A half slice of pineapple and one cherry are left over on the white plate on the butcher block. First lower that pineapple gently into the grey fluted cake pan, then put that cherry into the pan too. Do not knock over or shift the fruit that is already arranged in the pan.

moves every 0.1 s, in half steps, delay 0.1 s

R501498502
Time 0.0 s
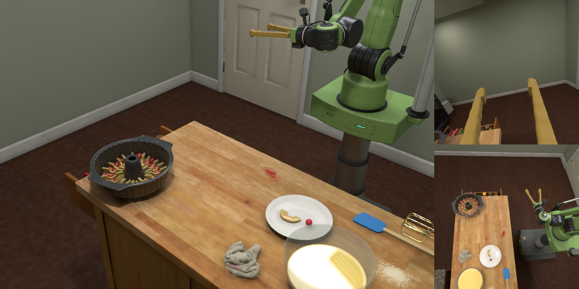C534 R544632643423511563564504577096e678545681

R501496502
R501500502498500501500
R500504500494500500500
R497508495490500499500
R496514493485502500500
R494520490483502502500
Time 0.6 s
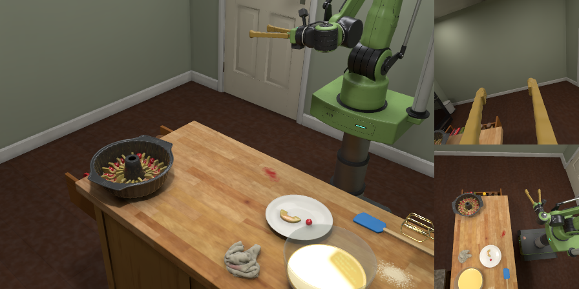C534 R544634643423514563564507577096e677545680

R493524488479502503500
R493528488475502502500
R494534484470504503500
R491538479467506502500
R491542473462508502500
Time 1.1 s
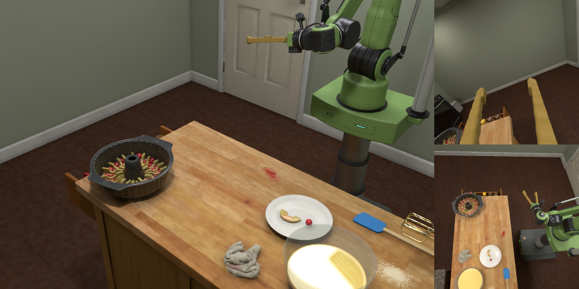C534 R542641639424524561565523572096e674544677

R493546471458508501500
R494550467456510501500
R495552465454514500500
R496554462452516500500
R499556458451520499500
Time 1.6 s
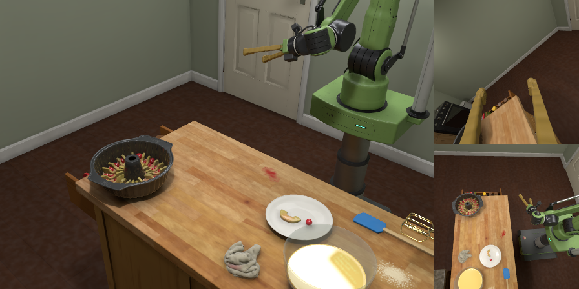C534 R539656629430546554571551549096e666543670

R501558457449522499500
R503560451447526498500
R506558448445530498500
R509558442445532496500
R511558437446534494500
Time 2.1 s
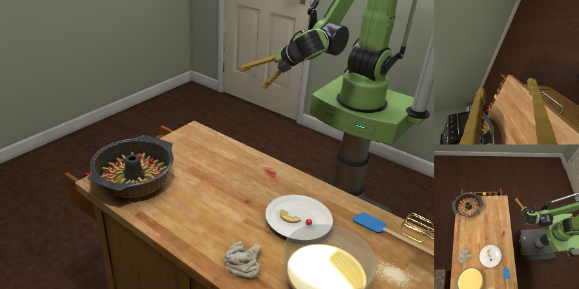C534 R539670618440566544577564509096e660542664

R513556433446538492500
R514554429445542490500
R516550425445544488500
R518546424448546486500
R521542421451548483500
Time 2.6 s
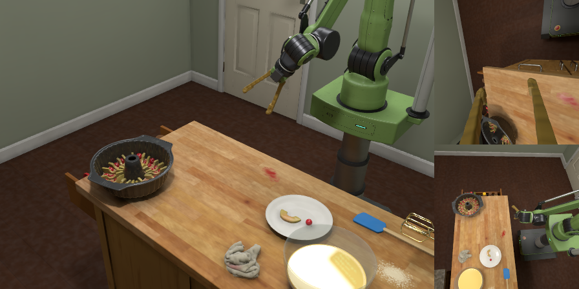C534 R542686599457587526572550453096e651543656

R521538419451550481500
R520534416452550479500
R522528417455550476500
R522522415457552474500
R521516414462552471500
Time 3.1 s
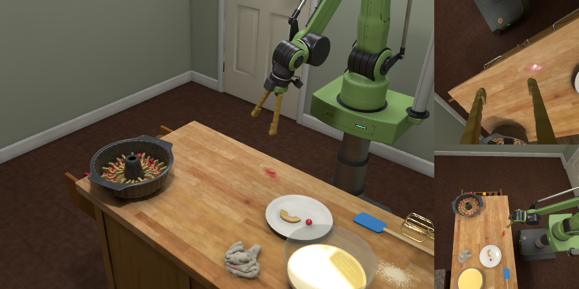C534 R547696577479598501545511411096e642544648

R522512417464552470500
R519508418465552468500
R518502422467550467500
R518496424470548463500
R515492427475544462500
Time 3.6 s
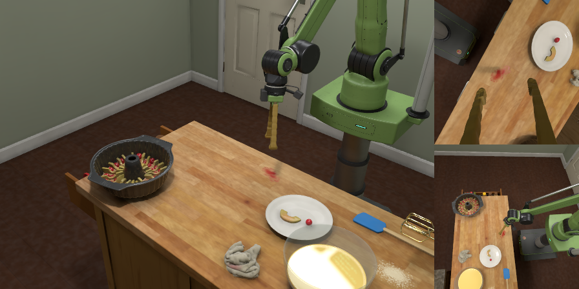C534 R552700555500597476496476403096e633547641

R514490431477542463500
R513486435479540463500
R510484439479538463500
R509482442481536462500
R507480448485534463500
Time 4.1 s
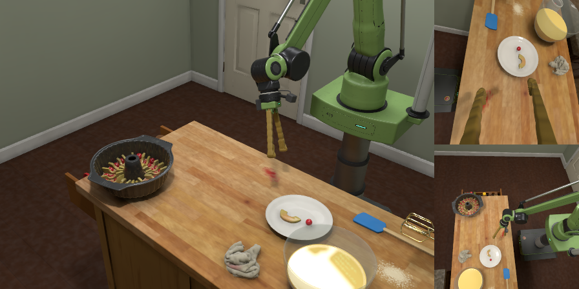C534 R555697536517587454451467419096e625550635

R506480452487530463500
R505480456488526466500
R504480462490524468500
R503478466491522471500
R502478469491520473500
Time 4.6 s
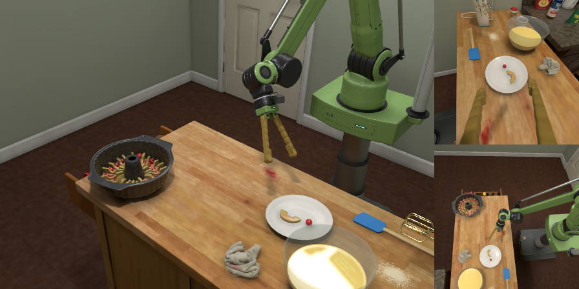C534 R556693524528574439423480439096e619554630

R501482473492516475500
R502484478493514478500
R500484484494512482500
R500486485496508484500
R501490490497506489500
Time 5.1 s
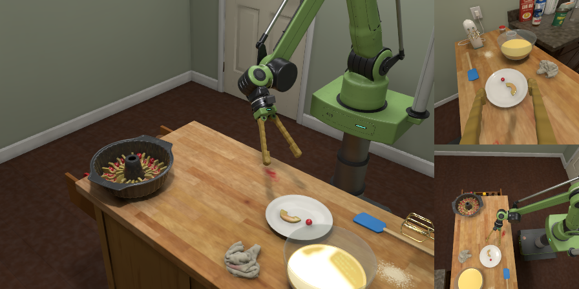C534 R556689517534564431412495453096e615556628

R500492494498506491500
R501494498
R502496501499500498500
hold
hold
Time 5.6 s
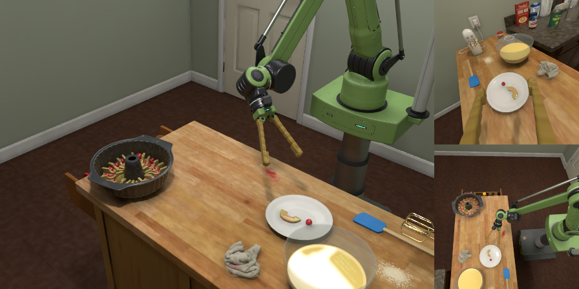C534 R556688515535560429410500456096e613556627

R501496502
hold
hold
R501496502
R501494502
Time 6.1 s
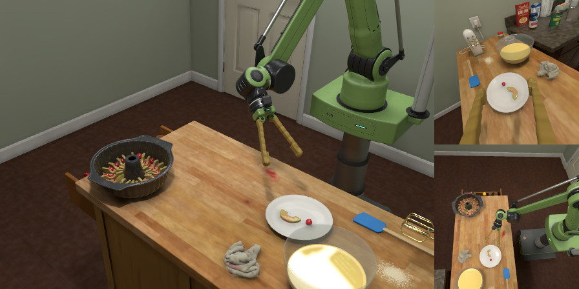C534 R556687515536560429410500456096e613556627

hold
hold
R501498502
hold
R501508502500500500460
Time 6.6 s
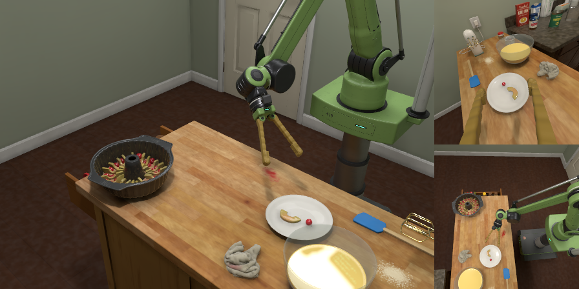C534 R556687515536560429410500456096e614556627

R502528501500500500460
R500550492500500500460
R499570479500500500460
R500576469500500500460
R501572463500500500460
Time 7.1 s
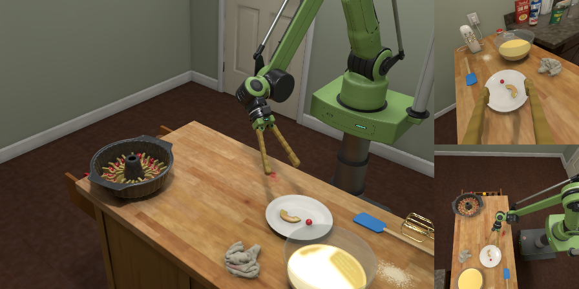C534 R556697513536560428410500456077e607561621

R502560461502500501462
R501550465
R499540471
R502528478
R502518486
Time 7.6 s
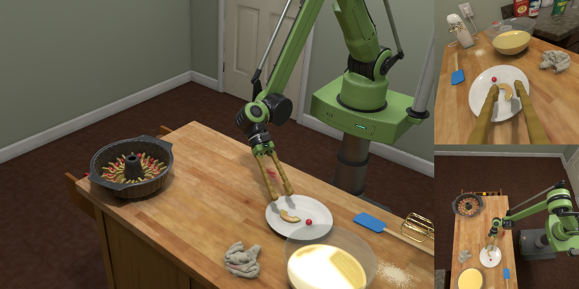C534 R556713503536560429410501456032e598572610

R500508494
R501502498
hold
R502498501
hold
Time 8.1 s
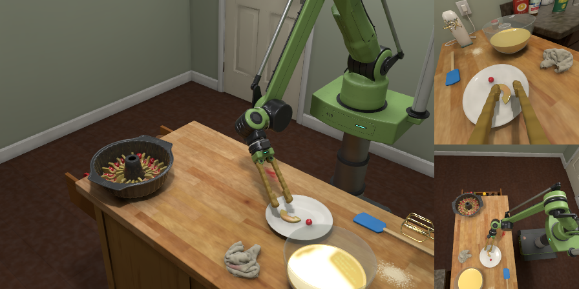C534 R556716501536560429410501456030e597574607

hold
hold
R505510495498500501500
R511524489
R514532485
